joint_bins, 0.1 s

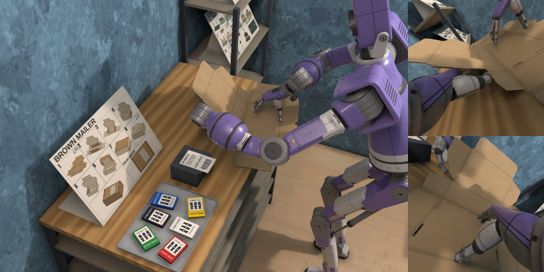R joints 70 28 -71 128 17 -103 77, 406 -20 867, -3 0 -100, 100 1 -3, 96, tips 33 -2 125, 22 112 122, 4 110 125, -13 108 121. L joints 74 33 -34 67 79 -81 -62, 582 206 863, 0 0 -100, -27 96 0, 62, tips 71 -71 90, 27 -144 97, 4 -153 102, -18 -145 97. Torso joints 429. Base. Camera 67 1389 2067, 30 -66 -68, -91 -41 0

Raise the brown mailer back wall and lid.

128 128 128 128 128 128 128 143 128 152 113 129 131 125 128 138 121 126 140 120 128 128 128 128 128 128 128 166 128 128 128 128 128 128 128 128 128 128 128 128 128 128 128 128
